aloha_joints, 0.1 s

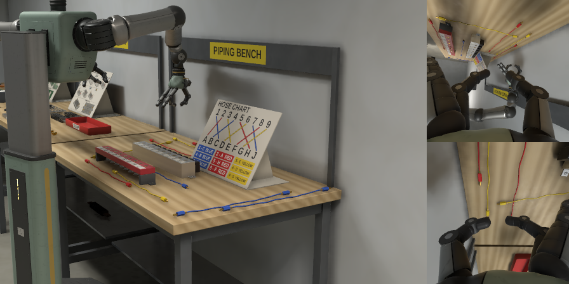R joints 104 14 -123 75 -65 22 -20, 611 -115 186, -3 0 -100, -99 14 3, 23, tips 0 -21 129, 23 103 129, 0 20 130, -23 103 129. L joints 101 87 -108 124 -42 30 -33, 434 223 296, 13 -78 -61, 99 16 0, 28, tips 0 24 145, 23 -101 130, 0 -22 147, -23 -101 130. Torso joints 876. Base. Camera -1370 -2075 608, 73 65 -21, 66 -75 0
[1.756, 1.519, -1.879, 2.167, -0.738, 0.529, -0.583, 0.22, 0.000, 0.024, 0.145, 0.023, -0.101, 0.130, 0.000, -0.022, 0.147, -0.023, -0.101, 0.130, 1.812, 0.240, -2.149, 1.306, -1.134, 0.387, -0.354, 0.18, 0.000, -0.021, 0.129, 0.023, 0.103, 0.129, 0.000, 0.020, 0.130, -0.023, 0.103, 0.129, 0.876, 0.000, 0.000, 0.000]

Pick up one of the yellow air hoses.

[1.756, 1.520, -1.879, 2.167, -0.738, 0.530, -0.584, 0.23, 0.000, 0.024, 0.145, 0.023, -0.103, 0.129, 0.000, -0.022, 0.147, -0.023, -0.103, 0.129, 1.713, 0.211, -2.188, 1.195, -1.070, 0.359, -0.404, 0.19, 0.000, -0.021, 0.129, 0.023, 0.103, 0.129, 0.000, 0.020, 0.131, -0.023, 0.103, 0.129, 0.876, 0.000, 0.000, 0.000]
